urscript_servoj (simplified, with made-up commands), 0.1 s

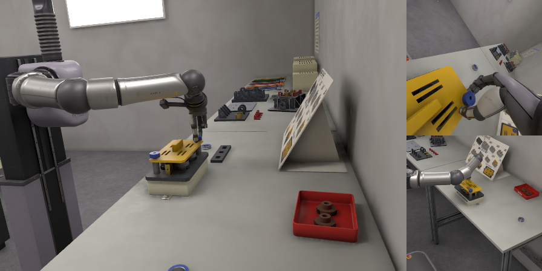R joints 87 31 93 67 -59 -75 -68, 549 -34 113, 0 1 -100, -17 99 1, 41, tips 13 13 104, 20 66 106, 6 66 105, -8 33 55. Torso joints 775. Base. Camera 856 -994 380, -28 93 -25, 96 27 -8
servoj([1.5219, 0.5376, 1.6285, 1.1754, -1.0281, -1.3069, -1.1843])
rq_move(125)
set_thumb([0.013, 0.013, 0.104])
set_index([0.020, 0.066, 0.106])
set_middle([0.006, 0.066, 0.105])
set_ring([-0.008, 0.033, 0.055])
set_torso([0.775])
set_base([0.000, 0.000, 0.0000])

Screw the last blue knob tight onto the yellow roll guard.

servoj([1.5227, 0.5379, 1.6276, 1.1771, -1.0295, -1.3055, -1.1822])
rq_move(153)
set_thumb([0.013, 0.016, 0.104])
set_index([0.020, 0.061, 0.106])
set_middle([0.006, 0.062, 0.105])
set_base([0.000, 0.000, 0.0002])
